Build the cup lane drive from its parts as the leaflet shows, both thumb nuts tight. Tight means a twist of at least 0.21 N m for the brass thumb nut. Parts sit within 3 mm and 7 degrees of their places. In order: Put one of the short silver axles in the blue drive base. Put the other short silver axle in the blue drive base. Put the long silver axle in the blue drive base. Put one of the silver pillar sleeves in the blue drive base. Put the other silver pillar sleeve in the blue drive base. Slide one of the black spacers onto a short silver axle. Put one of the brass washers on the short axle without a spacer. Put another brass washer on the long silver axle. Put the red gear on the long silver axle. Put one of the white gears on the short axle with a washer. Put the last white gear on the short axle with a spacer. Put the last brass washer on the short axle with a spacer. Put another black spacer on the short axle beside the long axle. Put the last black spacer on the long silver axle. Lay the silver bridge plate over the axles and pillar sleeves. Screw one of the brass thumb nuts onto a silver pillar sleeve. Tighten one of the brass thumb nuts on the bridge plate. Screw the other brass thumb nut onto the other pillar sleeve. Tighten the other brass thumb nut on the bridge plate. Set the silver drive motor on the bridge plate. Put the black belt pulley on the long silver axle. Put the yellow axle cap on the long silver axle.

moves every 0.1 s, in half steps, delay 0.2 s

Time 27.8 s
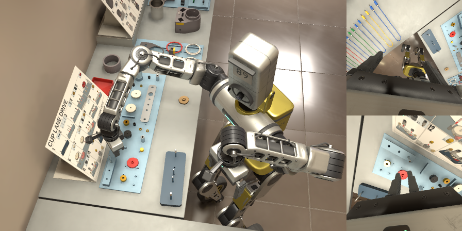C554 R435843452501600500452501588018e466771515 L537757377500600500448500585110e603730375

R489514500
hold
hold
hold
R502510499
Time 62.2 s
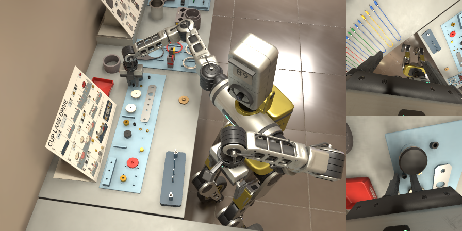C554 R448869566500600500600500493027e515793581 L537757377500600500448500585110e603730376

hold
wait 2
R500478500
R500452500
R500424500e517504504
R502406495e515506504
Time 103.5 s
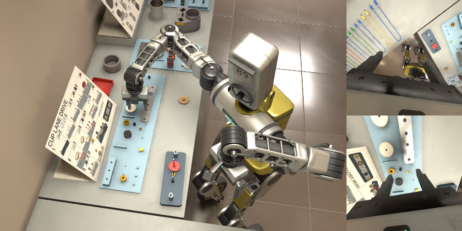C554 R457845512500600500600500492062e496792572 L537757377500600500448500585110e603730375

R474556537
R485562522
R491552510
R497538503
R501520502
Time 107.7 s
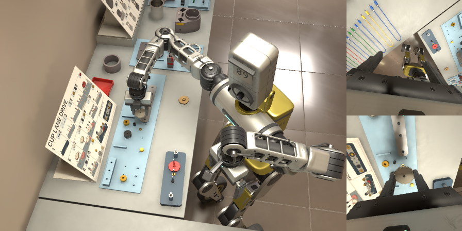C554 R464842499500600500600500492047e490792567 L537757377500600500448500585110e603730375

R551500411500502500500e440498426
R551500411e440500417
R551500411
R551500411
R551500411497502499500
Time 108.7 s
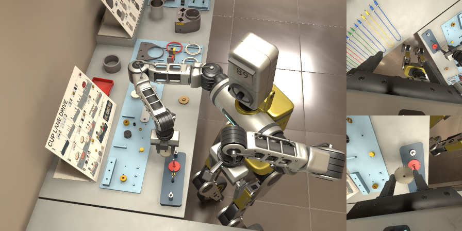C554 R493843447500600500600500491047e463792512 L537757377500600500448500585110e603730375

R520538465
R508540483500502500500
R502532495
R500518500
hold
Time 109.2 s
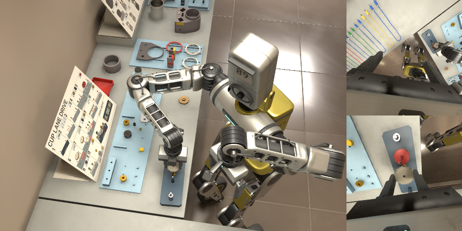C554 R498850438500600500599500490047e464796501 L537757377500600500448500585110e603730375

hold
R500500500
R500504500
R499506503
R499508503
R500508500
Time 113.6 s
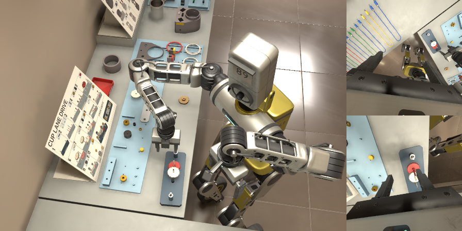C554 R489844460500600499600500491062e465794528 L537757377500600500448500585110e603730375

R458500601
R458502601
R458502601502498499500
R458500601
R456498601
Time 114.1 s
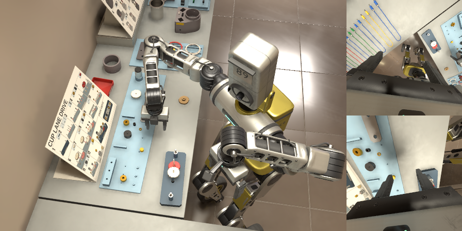C554 R479844485501600499600499491062e478793555 L537757377500600500448500585110e603730375

R456500601
R458500601
R458500601501498502500
R459500602
R458500601e551500524
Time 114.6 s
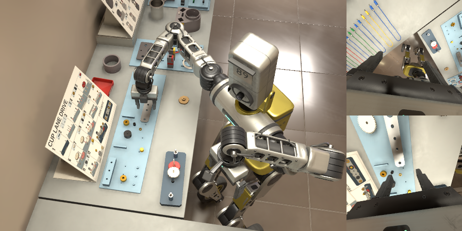C554 R467844514501600499600499492062e501791575 L537757377500600500448500585110e603730375

R457504599e541504515
R458512596e531502511
R466528582
R475542563503498501500
R483556542
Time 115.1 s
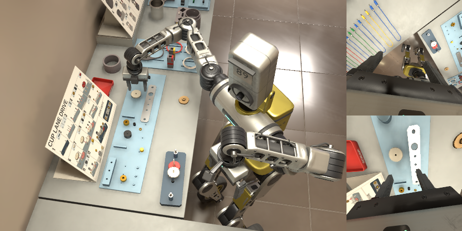C554 R455847543500600499600500492062e516791582 L537757377500600500448500585110e603730375

R489562526
R494552511500500500500
R497538503
R498520501
hold
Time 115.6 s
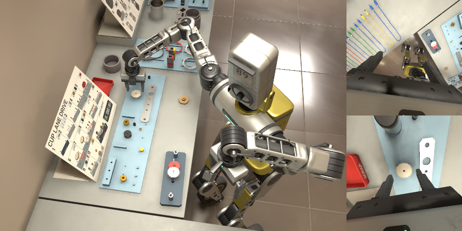C554 R452860550501600500600499493062e515790581 L537757377500600500448500585110e603730375

R502500499
hold
R500500500
hold
R500502500
R500512500
R497524499
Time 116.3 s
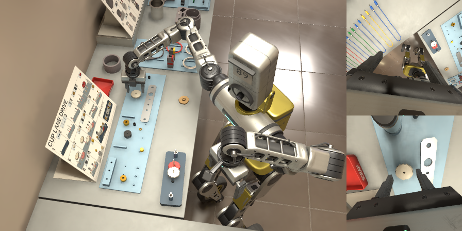C554 R452862550500600500600500493062e515790581 L537757377500600500448500585110e603730375

R497526499
R500520500
R503510501
R500504500
hold
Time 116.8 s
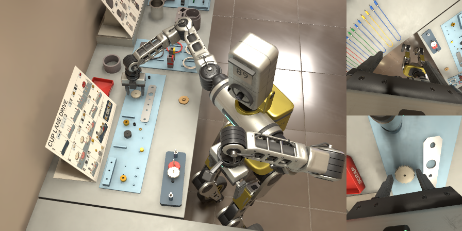C554 R452867550500600500600500493062e513790581 L537757377500600500448500585110e603730375

R500500500
R502500499500500500460
R500500500500500500460
R500500500500500500460
R500500500500500500490
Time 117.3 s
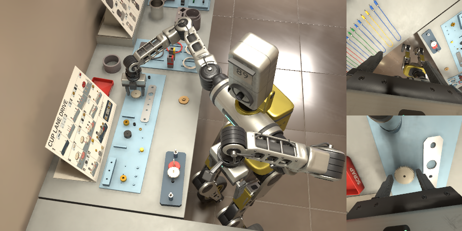C554 R452868550500600500600500493047e513790580 L537757377500600500448500585110e603730375

R500500500500500500490
R500500500500500500490
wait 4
R500480500e509506505
R500456500
R501430493
R506412484
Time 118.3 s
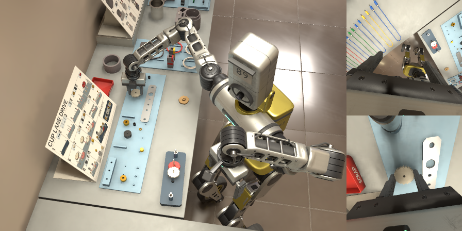C554 R452863550500600500600500493047e514791581 L537757377500600500448500585110e603729375

R515414463500502500500
R522428440
R529454420
R533480410e467508490
R537494404
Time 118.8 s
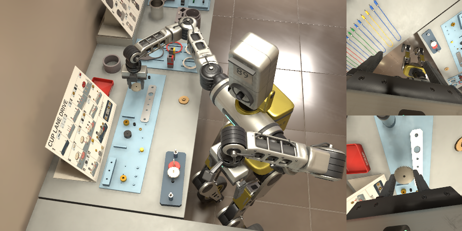C554 R456844539499600500600501492047e515790581 L537757377500600500448500585110e603730375

R536498402
R536500402
R537502404
R537500404498502501500
R537500404
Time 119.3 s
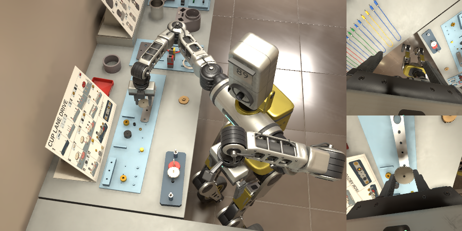C554 R466842512500600500600500492047e503791576 L537757377500600500448500585110e603730375

R537500404
R536500402e419502424
R536500402499502498500e422498414
R534500403e431498404
R535500404
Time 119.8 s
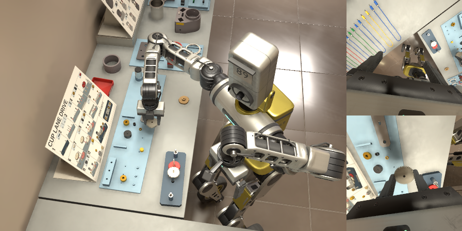C554 R476842485500600500600500492047e482793560 L537757377500600500448500585110e603730375

R537500404
R537500404
R537500404
R537500404e479494385
R537500404
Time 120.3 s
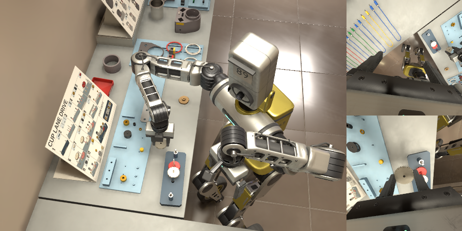C554 R487842459500600500600500491047e466793530 L537757377500600500448500585110e603730375

R534502407498502501500
R531508415
R523524438
R514540461
R506542484
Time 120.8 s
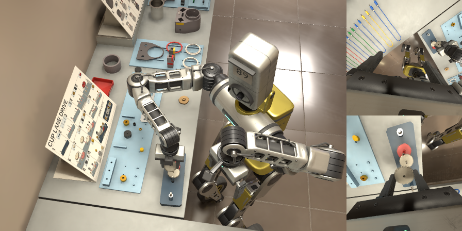C554 R496844434500600500599500490047e464793500 L537757377500600500448500585110e603730375

R502532495
R500518500
hold
hold
hold
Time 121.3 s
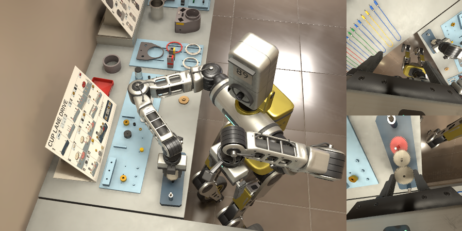C554 R497852430500600500599500490047e465797495 L537757377500600500448500585110e603730375

R500500500
R500504500502500499500
R500508500
R500508500
R500510500
R500510500
R500510500
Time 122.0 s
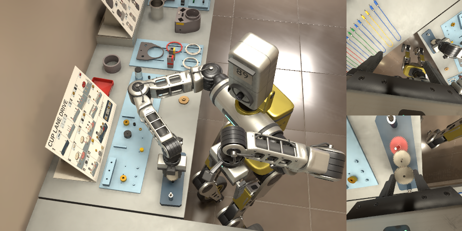C554 R497853430500600500599500490047e465798494 L537757377500600500448500585110e603730375

R502510499
R502510499
R500508500
R500508500
R500510500
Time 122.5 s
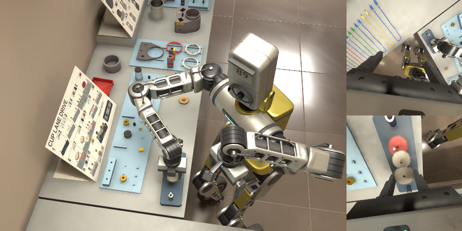C554 R498856430500600500599500490047e465800494 L537757377500600500448500585110e603730375

R500510500
R500510500
R500510500
R500510500
R500510500
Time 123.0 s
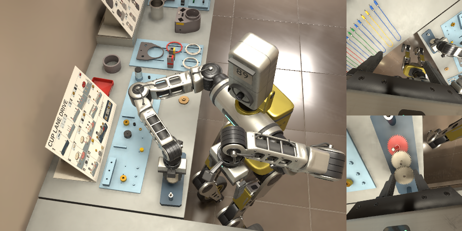C554 R497859430500600500599500490047e465801494 L537757377500600500448500585110e603730375

R500508500
R500506500
hold
hold
R500500500500500500511
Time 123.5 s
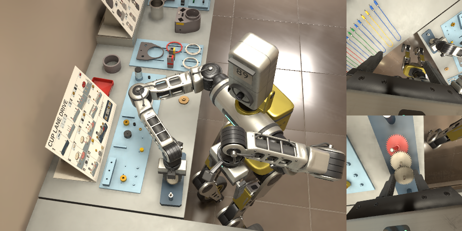C554 R498861430500600500599500490047e465802494 L537757377500600500448500585110e603730375

hold
hold
hold
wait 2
R500480500
R499456503
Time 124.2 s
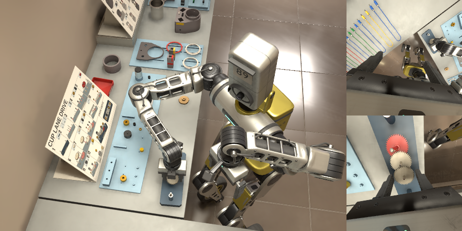C554 R498861430500600500599500490058e465802494 L537757377500600500448500585110e603730375

R495432509
R489420520
R472442551
R456474580
R449492594
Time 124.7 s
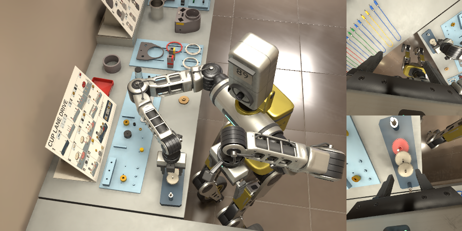C554 R496848432500600500599500490058e464795497 L537757377500600500448500585110e603730375

R449498594500498500500
R451500593e516492613
R449500594502498499500
R449500594
R448502592
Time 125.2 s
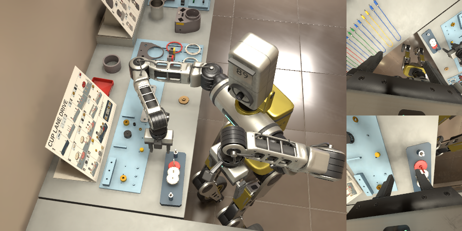C554 R483844456500600499600500491058e465793526 L537757377500600500448500585110e603730375

R448502592
R451502593
R453512588501498502500
R456526580
R466542562
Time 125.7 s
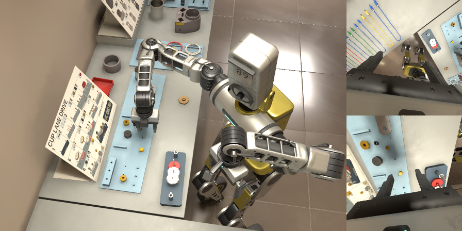C554 R467845485500600500600500492058e480793558 L537757377500600500448500585110e603730375

R477554543
R485560526
R491562515
R494552507500500500500
R498536501
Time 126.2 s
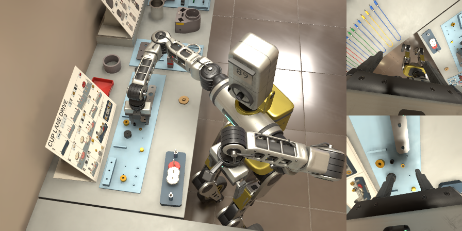C554 R460858498500600500600500492058e487795565 L537757377500600500448500585110e603730375

R500520500
hold
hold
hold
hold
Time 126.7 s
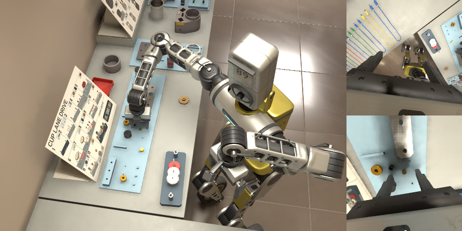C554 R460865499500600500600500493058e486796564 L537757377500600500448500585110e603730375

R500510500500500500469
R501520502
R501522502
R500518500
R500510500
hold
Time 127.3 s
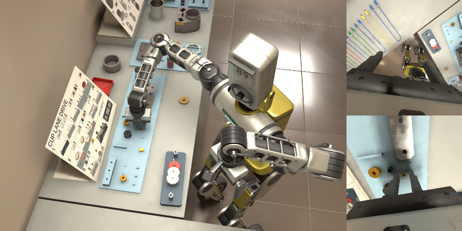C554 R460869499500600500600500493027e486797564 L537757377500600500448500585110e603730375

hold
R500500500500500500473
hold
hold
hold
hold
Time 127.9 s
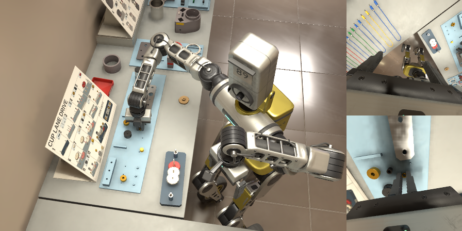C554 R460870499500600500600500493011e486797564 L537757377500600500448500585110e603730375

hold
R500482500
R499458498
R502432495
R508414488
R517414469e484484487
R528428449e467486468
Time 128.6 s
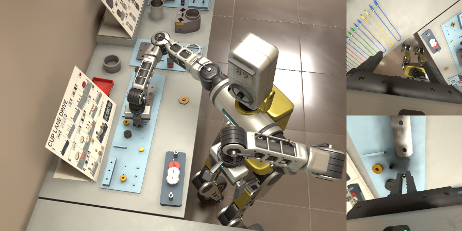C554 R460861498500600500600500493011e487796564 L537757377500600500448500585110e603730375

R537454430e454494448
R545476418e446498436
R549490412500502500500e445498423
R549498412e448498414
R548502410
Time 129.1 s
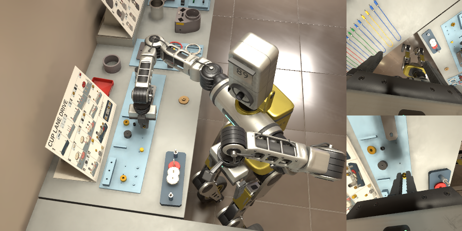C554 R468844483500600500600500493011e477793554 L537757377500600500448500585110e603730375

R548500410
R549500412
R549500412497502499500
R547500412
R547500412
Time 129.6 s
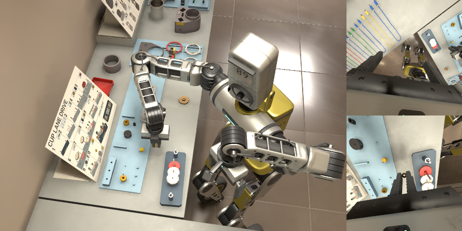C554 R482844458500600501600500492011e465793527 L537757377500600500448500585110e603730375

R546504415500502500500
R541510424
R531526445
R519540468
R507540486e504516485
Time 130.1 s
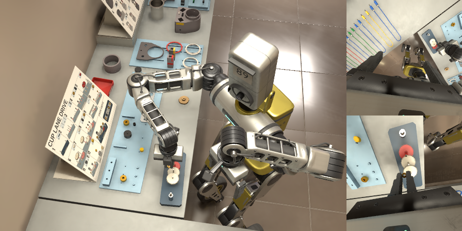C554 R496846433500600501599500490011e464796496 L537757377500600500448500585110e603730375

R502532495e501508497
R500518500
hold
hold
hold
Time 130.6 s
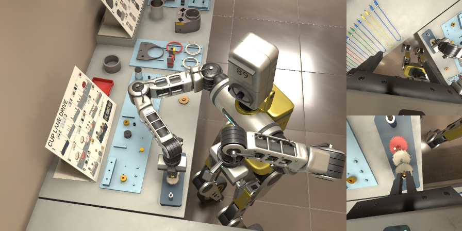C554 R498854430500600500599500490011e465798494 L537757377500600500448500585110e603730375

hold
R501504502
R501508502
R500510500
R500510500
R500510500
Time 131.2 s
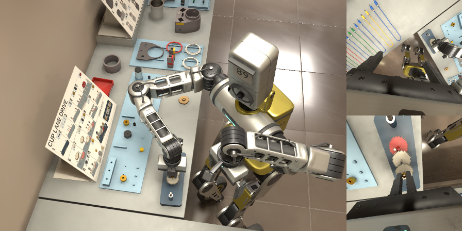C554 R498855430500600500599500490011e465799495 L537757377500600500448500585110e603730375

R500510500
R499508498
R499508498
R502510499
R502508499
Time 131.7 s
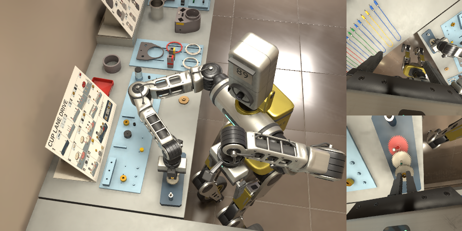C554 R497858430500600500599500490011e465800494 L537757377500600500448500585110e603730375

R500504500
hold
hold
R501500502500500500511
hold
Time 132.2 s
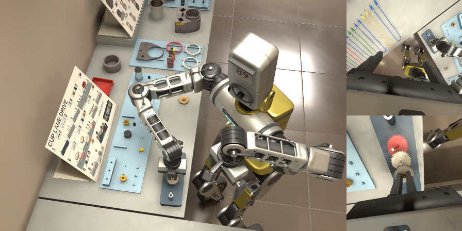C554 R498859430500600500599500490011e465801494 L537757377500600500448500585110e603730375

R500500500
hold
hold
R500480500500500500503
R499456503
R494436518
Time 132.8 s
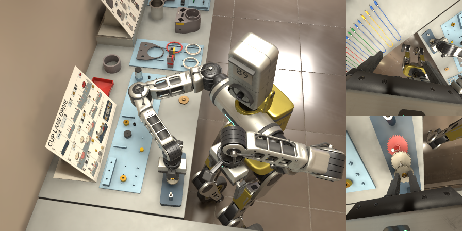C554 R498859430500600500599500490025e465801494 L537757377500600500448500585110e603730375

R488430538500502500500
R479452568500506500500
R472482592500508500500
R470496602500508500500
R469500605502508499500
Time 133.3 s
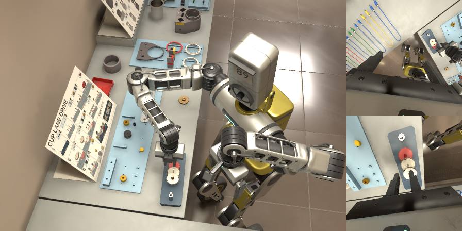C554 R493844444500600500599500486025e463793510 L537757377500600500448500585110e603730375

R469502605502508499500
R469502605502508499500
R470500604500508500500
R472500603500508500500
R472500603502508499500
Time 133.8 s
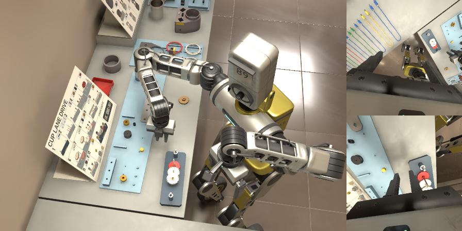C554 R485844471500600500598500479025e468794538 L537757377500600500448500585110e603730375

R473500605502508499500
R475500604502508499500
R478500605503510501500
R479500605501510502500
R480500606500508500500e605496557
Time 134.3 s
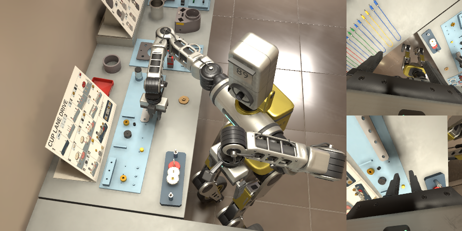C554 R478844500501600500596499472025e490792568 L537757377500600500448500585110e603730375

R483500607502508499500e599502543
R483500607502508499500
R485500607501508502500
R487500606501508502500
R489500607502508499500e565502509
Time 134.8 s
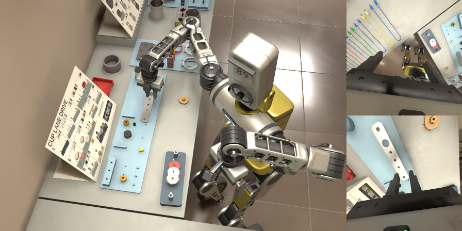C554 R473844529500600499593499464025e519791582 L537757377500600500448500585110e603730375

R489500607502508499500
R489500607500508500500
R489502607500508500500
R489506601503508501500e524502501
R491514591503508501500e515504500
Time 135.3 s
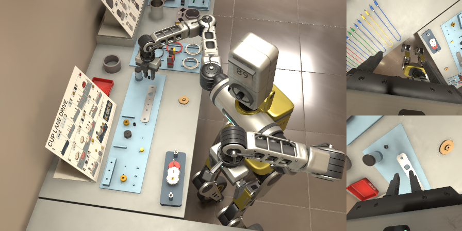C554 R470844559500600499590499456025e537790585 L537757377500600500448500585110e603730375

R493528570e504508500
R495544550500504500500
R495558524
R499564507
R500554500
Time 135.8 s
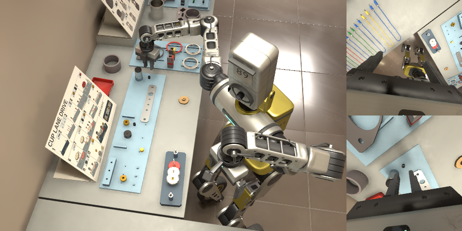C554 R468852579500600499587499451025e540791585 L537757377500600500448500585110e603730375

R499538498
R499518498
R500504500
R502500499
hold
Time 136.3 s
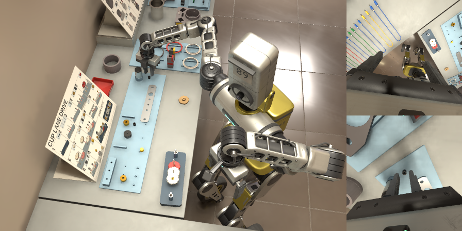C554 R468863579500600500587500452025e538792585 L537757377500600500448500585110e603730375

hold
hold
R498508501e496506502
R498516501502500499500e495512498
R498522501e496506500
R500524500
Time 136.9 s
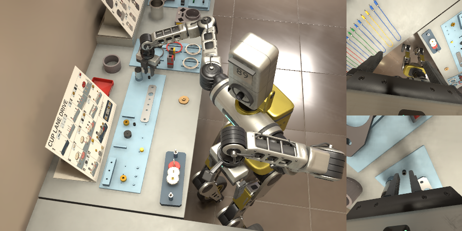C554 R468864579500600500587500451025e538792585 L537757377500600500448500585110e603730375

R500520500
R500514500
hold
R500502500
hold
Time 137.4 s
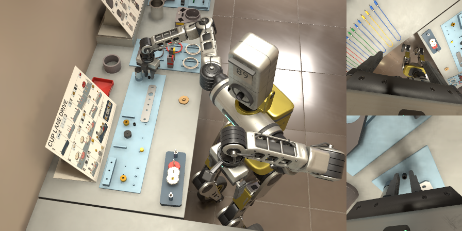C554 R468869579500600500587500451025e537793585 L537757377500600500448500585110e603730375

hold
R500500500500500500474
hold
hold
hold
hold
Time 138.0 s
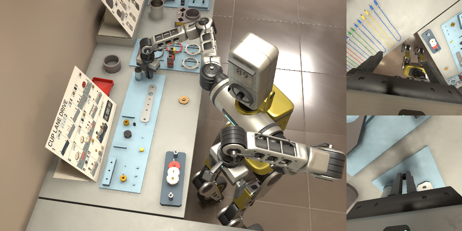C554 R468869579500600500587500451011e536793585 L537757377500600500448500585110e603730375

hold
R500480500
R500454500
R500426500e516496502
R500406496
R503412471500498500500
R508430442500496500500
